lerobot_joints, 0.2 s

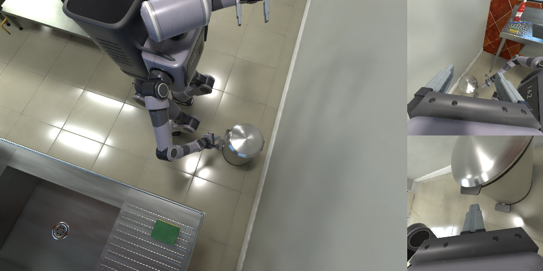R joints 30 48 -94 80 -132 -11 40, 360 -197 370, 45 63 -64, 36 -78 -51, 0. L joints 89 34 -25 117 -83 89 15, 356 91 1078, 39 -79 -47, -92 -38 -11, 94. Torso joints 139. Camera 387 -614 1742, -8 28 -96, 94 33 1
{"right_j1.pos": 30.3, "right_j2.pos": 48.2, "right_j3.pos": -94.5, "right_j4.pos": 79.5, "right_j5.pos": -132.1, "right_j6.pos": -11.1, "right_j7.pos": 40.0, "right_grip.pos": 0, "left_j1.pos": 89.4, "left_j2.pos": 34.3, "left_j3.pos": -25.2, "left_j4.pos": 116.6, "left_j5.pos": -82.5, "left_j6.pos": 89.5, "left_j7.pos": 15.2, "left_grip.pos": 100, "t1.pos": 139.4}

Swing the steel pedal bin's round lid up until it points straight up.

{"right_j1.pos": 31.0, "right_j2.pos": 41.7, "right_j3.pos": -97.8, "right_j4.pos": 69.6, "right_j5.pos": -132.1, "right_j6.pos": -15.2, "right_j7.pos": 42.3, "right_grip.pos": 0, "left_j1.pos": 89.4, "left_j2.pos": 34.3, "left_j3.pos": -25.2, "left_j4.pos": 116.6, "left_j5.pos": -82.5, "left_j6.pos": 89.5, "left_j7.pos": 15.2, "left_grip.pos": 100, "t1.pos": 139.4}
